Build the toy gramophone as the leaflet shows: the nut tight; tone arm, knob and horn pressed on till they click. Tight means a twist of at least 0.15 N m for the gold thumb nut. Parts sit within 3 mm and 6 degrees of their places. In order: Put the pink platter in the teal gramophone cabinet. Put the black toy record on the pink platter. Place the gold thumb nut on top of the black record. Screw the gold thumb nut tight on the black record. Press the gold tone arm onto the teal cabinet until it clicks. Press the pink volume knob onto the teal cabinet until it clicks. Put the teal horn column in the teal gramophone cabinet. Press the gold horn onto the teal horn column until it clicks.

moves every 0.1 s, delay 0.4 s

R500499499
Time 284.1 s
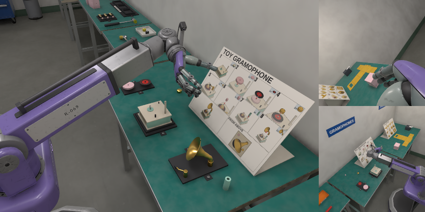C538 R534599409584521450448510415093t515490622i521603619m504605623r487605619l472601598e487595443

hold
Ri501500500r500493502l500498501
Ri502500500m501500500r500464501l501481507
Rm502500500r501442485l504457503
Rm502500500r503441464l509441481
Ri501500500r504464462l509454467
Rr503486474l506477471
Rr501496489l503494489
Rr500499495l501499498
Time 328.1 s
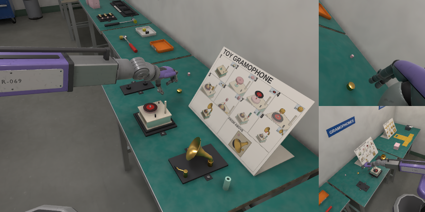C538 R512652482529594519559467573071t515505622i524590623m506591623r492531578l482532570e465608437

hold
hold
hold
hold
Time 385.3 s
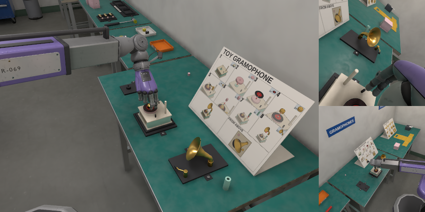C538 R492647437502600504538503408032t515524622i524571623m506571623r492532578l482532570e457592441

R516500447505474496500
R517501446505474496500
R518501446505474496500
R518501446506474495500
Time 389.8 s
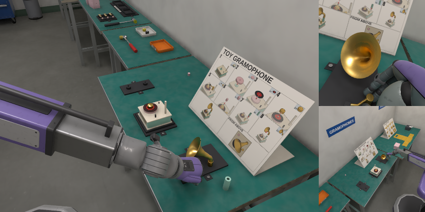C538 R520667372494595532598500518010t515535622i524560622m506559623r491531579l482532571e473613351

R500489500t501509497i500499500m500495498r500499496l501499496
R500488500i500498500r500499496l501499496
R500487500i500497499r500499496l501500496
R496486500t500508497i500496499m499493497r500499496l501500497
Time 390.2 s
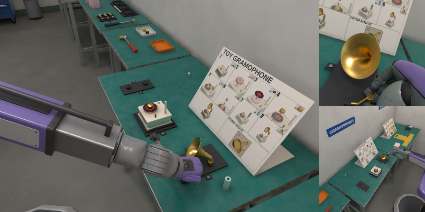C538 R520666372494595532598500519008t515537621i523561622m506558623r492530574l483531566e472611351

R490482499499500500500r500499496l501500497
R482479506t500509497r500499496
R476478520499499500500t499508497m500495498r500500496l500501498
R475481535498499500500
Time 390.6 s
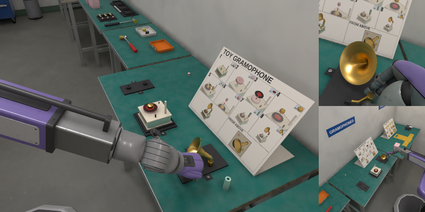C538 R520661372494595532598500518006t516538621i524561622m506558623r492529570l483530560e472607351

R478485546498499500500
R482490552498499500500t500510496i499495499m500494497r500500497
R484492556498499500500t500512496i499494499m500493497
R484492555498499500500
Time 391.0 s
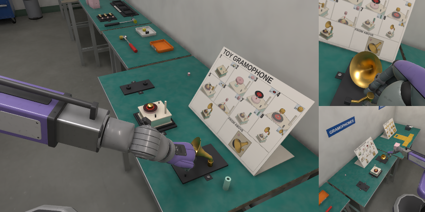C538 R511653379494595530598500519006t516538621i524561622m506557622r492528566l483531557e463600357

R483492555498499500500t500512495l501500500
R483492555498498500500t500511496
R484492555t500508497i499498499m500496498
R485494554499499500500t500505498i499499500m500497499
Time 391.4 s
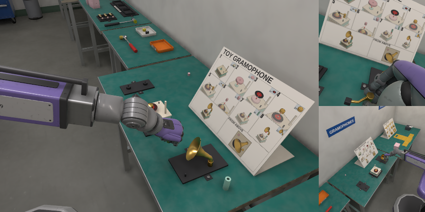C538 R505650400494596526598501520005t516538621i524560622m506557622r492528565l483531557e457596376

R486497551499499500500t499503499i499499500m500498500r499501499l500500502
R488503541499499500500t500507497i499496499m500495498r499501500l500500503
R492511524t500511496i499494499m500493497l501500502
R496513510t500509497i499495499m500494497r500500498l501500501
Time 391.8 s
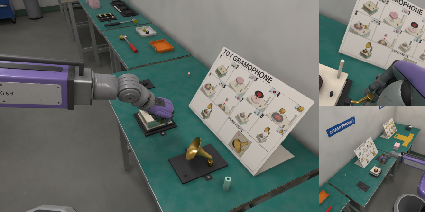C538 R498647422494597523598501521006t516538622i524561622m506557623r492528564l483531556e451593394

R498508502500500500500t500510496l501500500
R499501500t500509497i499496499m499495498
Rt499506498i500498500m499497499
Rt499503499i500499500m500499500r500501499l501500502
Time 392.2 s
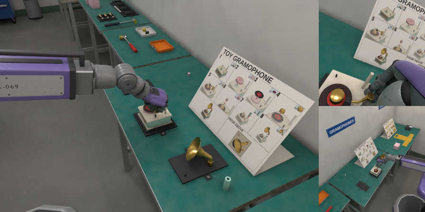C538 R495650434493597522598502522006t516538622i523560622m507557623r492529565l483531558e449596404

Rt499502499i500500499r500501501l501500503
Rr499501502l501500504
R500499498r499500503l500500505
Rm500498499
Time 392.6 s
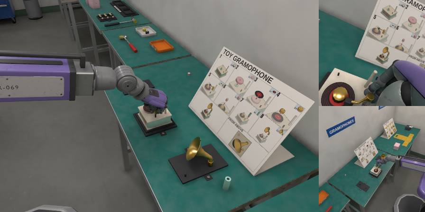C538 R495651434493597522598502522006t515538622i523560622m506557623r492529565l483531557e449596404

Rr500500501
Rt500503499
Rt500504499m500497499r500500498
Rt500505498i499498499l501500500
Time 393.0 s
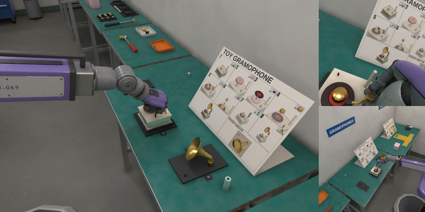C538 R495651434493597522598502522007t515537622i523561623m506558623r492529569l483531561e449596404

R500500499500500499500m500497498r500500497l501500499
R499501498502500498500t500506498r500500496l501500498
R498503497503500497500t501509497i499495499m500495498
R498504497503500497500t501510497m499494498r500500496l501500498
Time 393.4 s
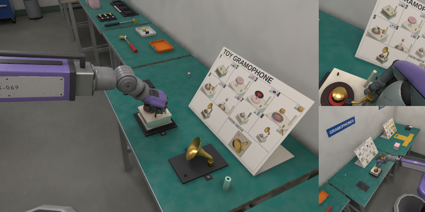C538 R495651434493597522598502522007t515537622i523561623m506557623r492530569l483531562e449596404

R499503499i499494499r500500496
R500502499t500508497i500496499m500496498l501500498
R500502499t500507497
R500503499
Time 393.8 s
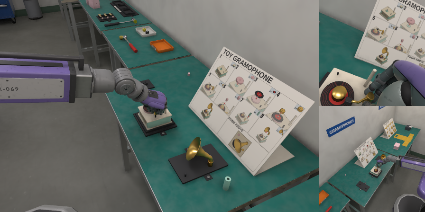C538 R494652433497597524598498522006t516538621i523561622m506557623r492529566l483531559e447598402

Rt500509497i499495499m500495498
R500501500t500508497i499496499m500496498
hold
Ri499497499m499497499
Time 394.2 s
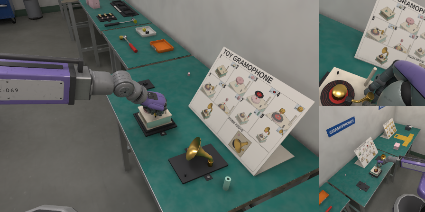C538 R494653433497597525597497522006t516538621i524560622m506557622r492529564l483530557e447599402

Rt500507498
Rt500506498i500498499m500498499
R500501499t500505498l500500501
R499504498501499500500i500498499m500499499l500500502
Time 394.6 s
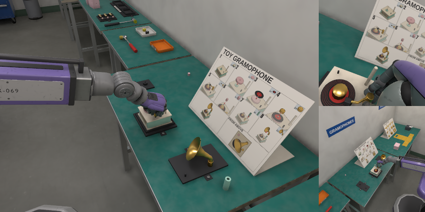C538 R494653433497597525597497522006t516537622i523560622m506556622r492529564l483530557e447600402

R499504498r499500500
R500502499t500507498i499497499m500497499r499500499
R500500500t500507498i499496499m500496499l501501500
hold
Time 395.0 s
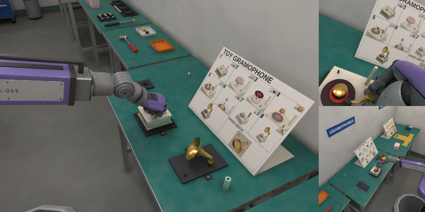C538 R494654433497597525597497522006t516537621i524560622m506557622r492529564l483530557e447600402

hold
R500501499l501500500
R499502499500499500500
R499503499i499496499
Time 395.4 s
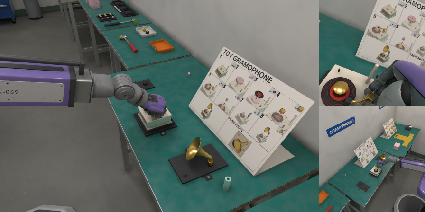C538 R494655433497597526597497523006t516538622i523561622m506557623r492529564l483531557e447601402

R499503500
R500503500t500509497i499495499m500496498
R500503500t500510497i499494499m500495498
Rt500512496i499493499m500495498
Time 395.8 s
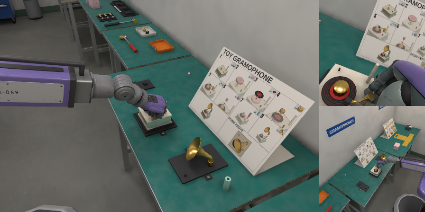C538 R494656433497597526597497524006t516538622i523561622m506557623r492529564l483531557e447601401

hold
R500501499t500510496i499495498m500496498
R499500499t499506498i499496499m500498499
R499498500t499504499i499498500m500499500
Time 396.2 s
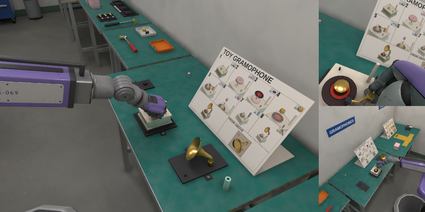C538 R494656433497597526597497524005t516538622i523560622m506556622r492529564l483531557e447602401

R500497500t499503499i500499500m500499500l501500502
Rm500499500r500500501l501500503
Rt500502499i500499500r500500502l501500504
Ri499500500r500500503l501500505
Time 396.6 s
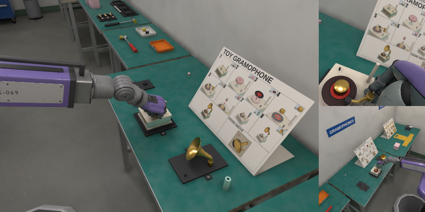C538 R494656433497597526597497524006t515538622i523561623m506557623r492529564l483531557e447601401

Rt500502499i500501500m500500499r500500503l501501505
Ri500499500r499500503l500501504
Rt500501500i500499500r499500500l500500501
R499500499t500500501m500499501r500500498l500500498
R499501499t500499500i500501500m500500501
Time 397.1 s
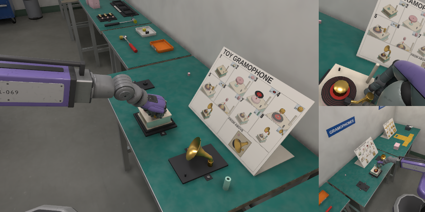C538 R494655433497597525597497524008t515537622i523562623m506557623r492529568l483531561e447601402

Rm500501500l501500498
Rt500499499i500501500r500500499
Rt500498500i500502500m500502500
Rt500495500i500505500m500506500l500500501
Rt500493500i500507500m500512500r500500503l500500504
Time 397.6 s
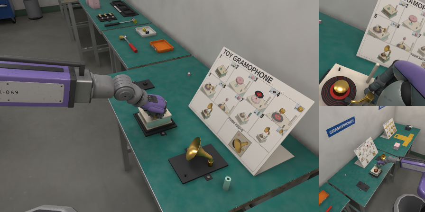C538 R494656433497597526597497524009t515536622i524562623m506558623r492529569l482531561e447601401

R500494499t500494500i500504500m500508500r499501507
R500485499i500501500m500503500r499501507
R500472498i500499500r499502505l500501502
R499462498r500501503l500502507
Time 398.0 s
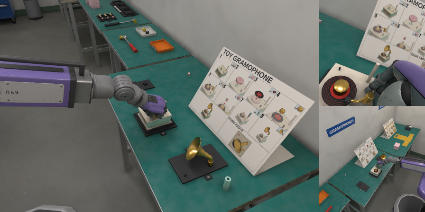C538 R494656433497597526597497524020t515531622i524567623m506565623r492529569l482531561e447602401

R499457498
R500460499r500500501
R500470500
R500484500
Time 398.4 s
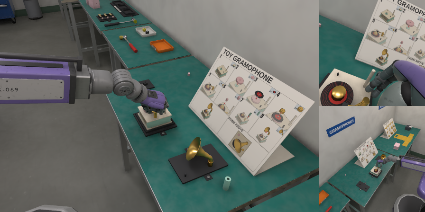C538 R494646433497597525597497524025t515528622i524568623m506568623r491531576l482532566e447594401

hold
hold
hold
hold
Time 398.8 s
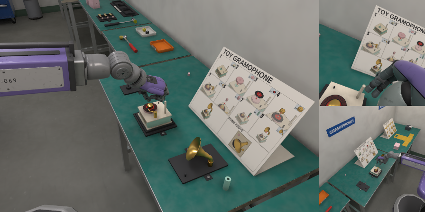C538 R494634433497597525597497524025t515528622i524568623m506568623r491531578l482532570e446584401

B503502500
B514508500
B528516500
B539523501
B544526501
B544525500
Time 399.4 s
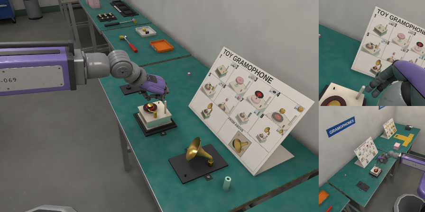C538 R494634433497597526597497524025t515528622i524568623m506568623r491531578l482532570e448584403

B537521500
B524514500
hold
hold
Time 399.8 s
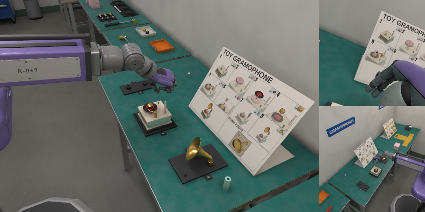C538 R505634450497597525597497524025t515528622i524568623m506568623r491531578l482532570e459584419

hold
hold
R503498508500499497500
R505495517500498494500
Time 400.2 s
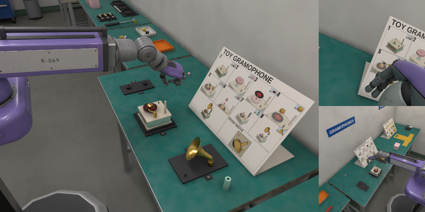C538 R511634457497597525597497524025t515528622i524568623m506568623r491531578l482532570e463584425

R509500531499497491500
R512507541499497488500
R514512548499496486500
R515513550499495485500
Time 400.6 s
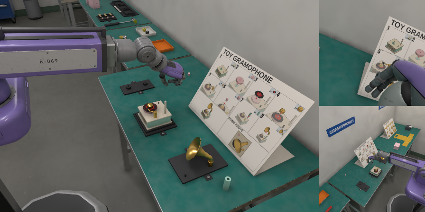C538 R511634459499597526597495525025t515528622i524568623m506568623r491531578l482532570e463584427

R516514551499495485500
R516514550500495485500
R515514551500495485500
R514515551500495486500
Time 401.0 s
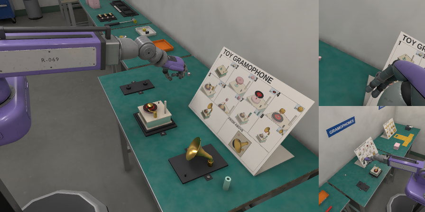C538 R517637476513596524593480530025t515528622i524568623m506568623r491531578l482532570e464591442

R513515552500494491500
R514516551500494496500
R516515551500493498500
R517515549500493499500
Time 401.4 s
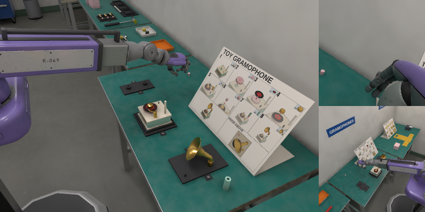C538 R524643496530592524585463536025t515528622i524568623m506568623r491531578l482532570e467602458

R516515548500493499500
R515517545500494499500
R513519536500495499500
R511519525500496500500
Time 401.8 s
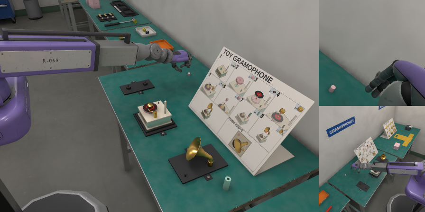C538 R530649517534591526579458544025t515528622i524568623m506568623r491531578l482532570e476609475

R507511511500497500500
hold
R500499498
hold
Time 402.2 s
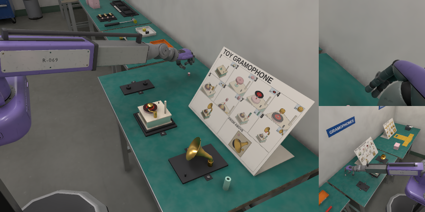C538 R536657534532591528576458550025t515528622i524568623m506568623r491531578l482532570e483616488

hold
R503503501495501506500t500497500i500502500m500502500
R506508502490501511500
R507511504487500515500m500502500
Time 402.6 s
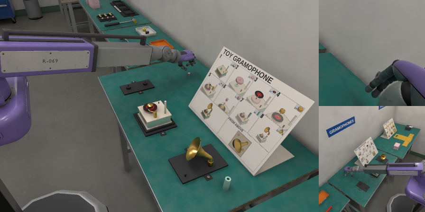C538 R537659536532591528574458552025t515528622i524568623m506568623r491531578l482532570e484618488

R506512503487499515500
R505512503487500515500
R504512502487500514500
R502512501491500510500
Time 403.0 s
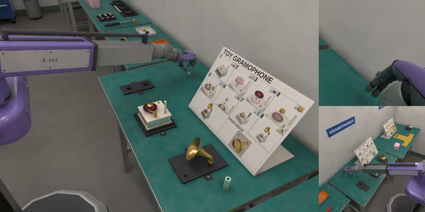C538 R538662536523595520578470554029t515525622i524570623m506569623r491531578l482532570e490615493

R501510500495500506500
R500506498
hold
hold
